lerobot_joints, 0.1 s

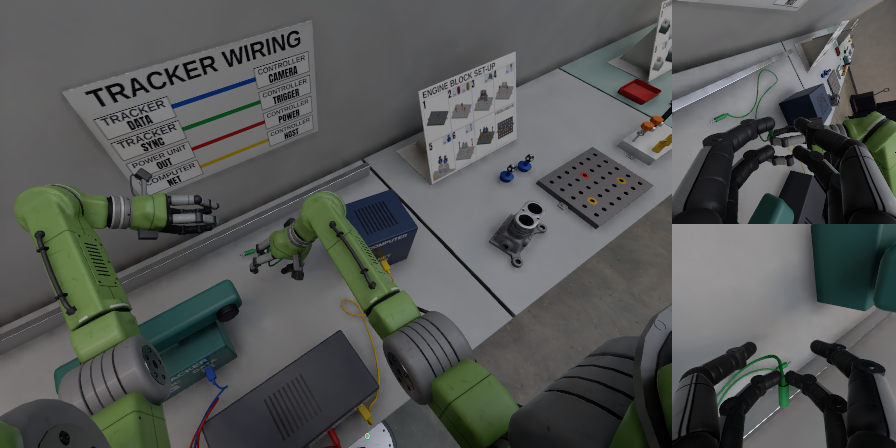R joints -23 -10 65 37 56 -90 -51, 502 113 961, 7 55 -83, -16 83 53, 59, tips 18 -38 147, 18 38 147, -18 8 143, -18 -10 144. L joints 28 -8 68 46 106 -133 121, 546 219 1108, 29 -76 -58, -24 -65 72, 20, tips 18 18 146, 18 -18 146, -18 -18 146, -18 18 146. Torso joints 838. Base. Head -6 55. Camera 105 -7 1674, 57 -6 -82, -11 -99 0
{"right_j1.pos": -23.2, "right_j2.pos": -9.6, "right_j3.pos": 65.4, "right_j4.pos": 36.7, "right_j5.pos": 56.0, "right_j6.pos": -90.4, "right_j7.pos": -51.2, "right_grip.pos": 47, "right_thumb_x.pos": 18.3, "right_thumb_y.pos": -37.8, "right_thumb_z.pos": 146.8, "right_index_x.pos": 18.4, "right_index_y.pos": 37.5, "right_index_z.pos": 146.9, "right_middle_x.pos": -18.4, "right_middle_y.pos": 7.7, "right_middle_z.pos": 143.0, "right_ring_x.pos": -18.4, "right_ring_y.pos": -9.9, "right_ring_z.pos": 144.1, "left_j1.pos": 28.4, "left_j2.pos": -7.8, "left_j3.pos": 68.1, "left_j4.pos": 45.9, "left_j5.pos": 105.7, "left_j6.pos": -133.0, "left_j7.pos": 120.6, "left_grip.pos": 16, "left_thumb_x.pos": 18.4, "left_thumb_y.pos": 18.3, "left_thumb_z.pos": 146.1, "left_index_x.pos": 18.4, "left_index_y.pos": -17.9, "left_index_z.pos": 146.1, "left_middle_x.pos": -18.4, "left_middle_y.pos": -18.4, "left_middle_z.pos": 146.1, "left_ring_x.pos": -18.4, "left_ring_y.pos": 18.2, "left_ring_z.pos": 146.3, "t1.pos": 838.1, "forward.pos": 0.0, "left.pos": 0.0, "turn_left.pos": 0.0, "pan.pos": -6.1, "tilt.pos": 54.9}

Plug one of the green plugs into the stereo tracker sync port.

{"right_j1.pos": -25.5, "right_j2.pos": -6.1, "right_j3.pos": 69.2, "right_j4.pos": 31.7, "right_j5.pos": 51.1, "right_j6.pos": -100.6, "right_j7.pos": -39.7, "right_grip.pos": 48, "right_thumb_x.pos": 18.3, "right_thumb_y.pos": -38.2, "right_thumb_z.pos": 147.0, "right_index_x.pos": 18.4, "right_index_y.pos": 37.8, "right_index_z.pos": 147.0, "right_middle_x.pos": -18.4, "right_middle_y.pos": -6.3, "right_middle_z.pos": 136.7, "right_ring_x.pos": -18.4, "right_ring_y.pos": 5.6, "right_ring_z.pos": 136.5, "left_j1.pos": 28.4, "left_j2.pos": -7.6, "left_j3.pos": 68.0, "left_j4.pos": 45.6, "left_j5.pos": 105.9, "left_j6.pos": -133.1, "left_j7.pos": 120.6, "left_grip.pos": 16, "left_thumb_x.pos": 18.4, "left_thumb_y.pos": 18.3, "left_thumb_z.pos": 146.1, "left_index_x.pos": 18.4, "left_index_y.pos": -18.0, "left_index_z.pos": 146.1, "left_middle_x.pos": -18.4, "left_middle_y.pos": -18.7, "left_middle_z.pos": 146.1, "left_ring_x.pos": -18.4, "left_ring_y.pos": 18.6, "left_ring_z.pos": 146.4, "t1.pos": 838.1, "forward.pos": 0.2, "left.pos": -0.1, "turn_left.pos": 0.0, "pan.pos": -6.1, "tilt.pos": 54.8}
